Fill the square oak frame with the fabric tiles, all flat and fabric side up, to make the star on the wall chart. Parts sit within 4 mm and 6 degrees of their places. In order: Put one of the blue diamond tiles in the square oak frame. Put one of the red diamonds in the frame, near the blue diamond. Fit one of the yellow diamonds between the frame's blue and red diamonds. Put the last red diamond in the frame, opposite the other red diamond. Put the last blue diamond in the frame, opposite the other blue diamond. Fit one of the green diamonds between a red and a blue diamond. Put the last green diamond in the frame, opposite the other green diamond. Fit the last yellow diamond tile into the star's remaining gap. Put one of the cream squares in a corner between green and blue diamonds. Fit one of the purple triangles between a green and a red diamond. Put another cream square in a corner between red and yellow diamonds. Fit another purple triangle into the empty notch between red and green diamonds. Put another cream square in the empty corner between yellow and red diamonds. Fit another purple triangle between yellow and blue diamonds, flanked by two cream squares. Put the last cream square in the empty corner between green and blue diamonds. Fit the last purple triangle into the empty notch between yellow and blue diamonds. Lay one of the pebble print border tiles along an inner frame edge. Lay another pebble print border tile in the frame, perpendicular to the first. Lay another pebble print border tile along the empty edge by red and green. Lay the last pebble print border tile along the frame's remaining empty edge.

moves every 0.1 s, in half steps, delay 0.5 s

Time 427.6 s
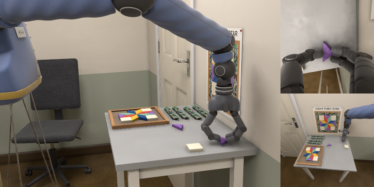C512 R572603517500600499599500488018t500479658i515520660m485519660e494475454

R409484574500442500500m500496498
R401492580498436501500
R399494585499434503500e509480527
R400496589499434503500
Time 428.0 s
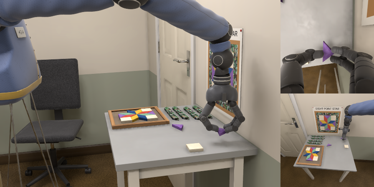C512 R567594520501600500600499499018t500479658i515520660m485519660e492468452

R401500588499434503500
R403502587501434502500e515490542
R400504587501434502500
R398500588499434503500
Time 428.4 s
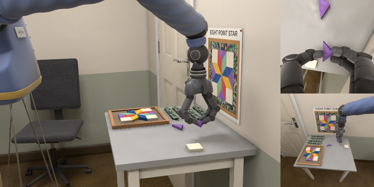C512 R547592537501600499590499545018t500479658i515520660m485519660e492463454

R397500589499434503500e520494565
R401500588501434502500e518492570
R407504583501436502500e517494571
R415506576499438503500
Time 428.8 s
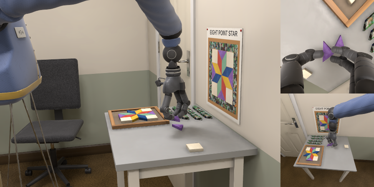C512 R526592556502600499557500582018t500479658i515520660m485519660e496460463

R433506560499452503500
R457506537501470502500
R478508518501486502500
R491508505500494500500
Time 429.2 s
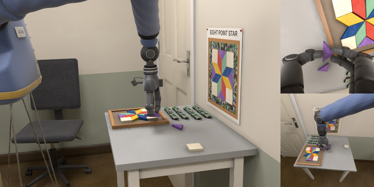C512 R505593575501600500510500599018t500479658i515520660m485519660e500457480

hold
R498500501
hold
hold
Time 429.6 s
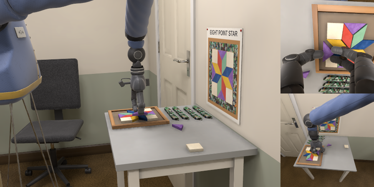C512 R494595584500600499484501599018t500479658i515520660m485519660e502458490

hold
R501506502
R501514502500502500500
R501518502
R499514503
R498508504
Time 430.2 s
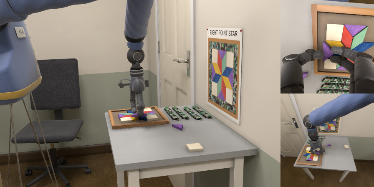C512 R494596584501600499483501599018t500479658i515520660m485519660e502459490

R497504506
R495502508
R494502506
hold
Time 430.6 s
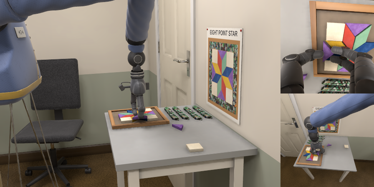C512 R495600584500600499484501599018t500479658i515520660m485519660e502462490

hold
hold
Rt500502499i500499500m500498499
Rt500499500i500499500m500499500
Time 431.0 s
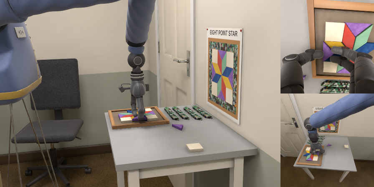C512 R494601585501600499484501599018t500479658i515520660m485519660e503463491

Rt500498500i500502500m500502500
Rt500497500i500503500m500503500
Rt500494500i500506500m500507500
Rt500488500i500512500m500513500
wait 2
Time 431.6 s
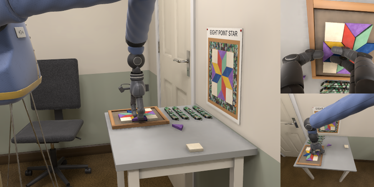C512 R494601585501600500484501599019t500478658i515520660m485519660e503463491

Rt500498501
hold
R499492503
R499484503e499488494
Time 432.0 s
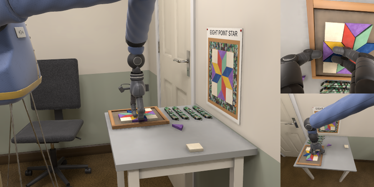C512 R494601585501600500484501599036t500470658i515528660m485528660e503463491

R502474496e497480490
R508468486e494476478
R526466461e489476453
R548470428500502500500e482480418
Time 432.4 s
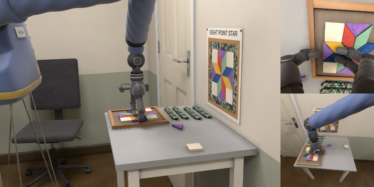C512 R494601585501600500484501599045t500466659i515533660m485533660e503462491

R565480401e475482399
R570490391500502500500e471490396
R570496391e471500403
R570496391500502500500e469498412
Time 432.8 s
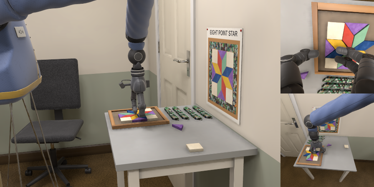C512 R497595581501600499484501599045t500466659i515533660m485533660e501457486

R570494391e466498415
R569492389499504498500e466498423
R570496387e468500433
R570502387e470504441
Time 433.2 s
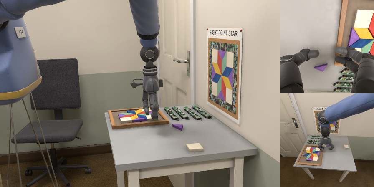C512 R512592558500600500485500599045t500466659i515533660m485533660e495454464

R568506390497502499500e473508446
R566508396e478514455
R553510417499502498500e484522465
R531510449e489538469
